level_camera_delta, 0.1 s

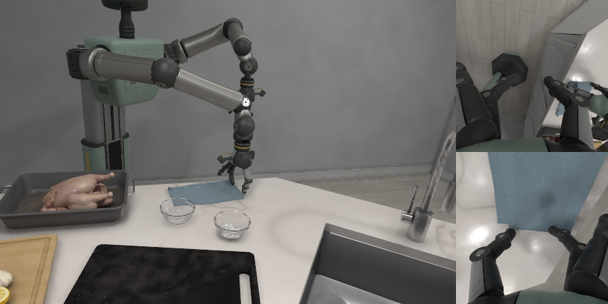R 82 568 1100, 0 100 -1, -55 1 84, 56, tips 0 -38 145, 23 102 129, 0 36 146, -23 102 129. L 99 391 1382, 0 100 0, 39 0 -92, 40, tips 0 30 145, 23 -103 129, 0 -28 147, -23 -102 129. Camera 593, 3 37 93, 100 -7 0

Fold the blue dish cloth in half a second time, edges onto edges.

R500503499502500501501t500499500i500500500m500501500r500501500 L500500500500500500501t500500500i500500500m500499500r500500500
